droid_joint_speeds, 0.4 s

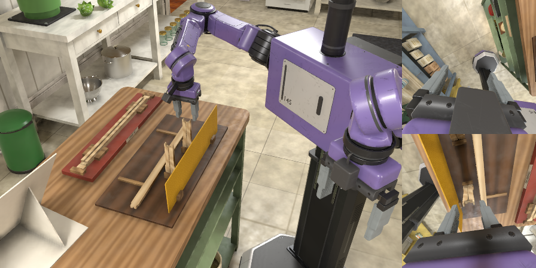R joints 121 79 62 134 58 118 -24, 347 -293 165, -11 -8 -99, 62 -79 0, 48. L joints 157 68 53 95 51 152 141, 423 407 403, 0 0 -100, 0 -100 0, 94. Torso joints 815. Base. Camera 854 673 899, -40 -69 -60, -86 51 -2

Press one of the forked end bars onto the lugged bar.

[-0.20, -0.02, -0.13, 0.00, -0.08, -0.31, 0.18, 0.49, 0.00, 0.00, 0.00, 0.00, 0.00, 0.00, 0.00, 0.00, 0.000, 0.000, 0.000, 0.000]
